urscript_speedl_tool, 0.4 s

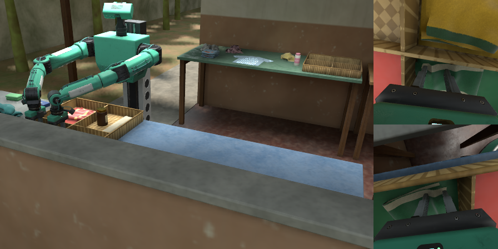R -813 880 1834, 1 100 0, 40 0 92, 34. L -674 881 1783, 0 100 0, -40 0 -92, 42. Base. Camera 903, 1 41 91, 100 -2 0

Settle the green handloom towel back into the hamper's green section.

speedl(in_tool([-0.002, 0.002, -0.037, 0.03, 0.01, 0.00]), a=5) # right
rq_move(175) # right
speedl(in_tool([0.001, 0.001, -0.039, -0.01, 0.00, 0.00]), a=5) # left
rq_move(158) # left
set_base([0.000, 0.000, 0.000])
